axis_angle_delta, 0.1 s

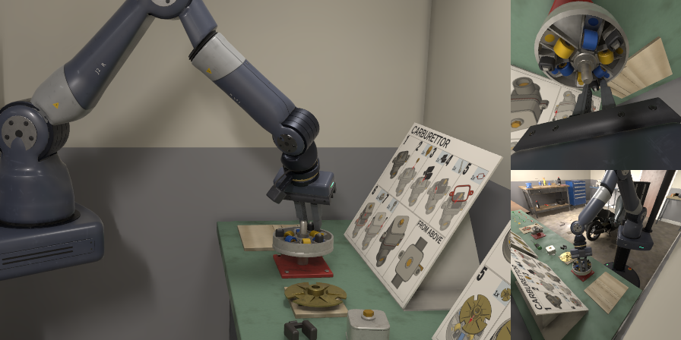R 522 -276 902, 41 23 -88, -49 87 0, 19. Camera -357 -1246 1276, 59 78 -20, 80 -60 2

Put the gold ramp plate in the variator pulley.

position: 0.1 0.0 0.6; rotation: 0.06 0.10 -0.99 0.5; gripper: 2.7
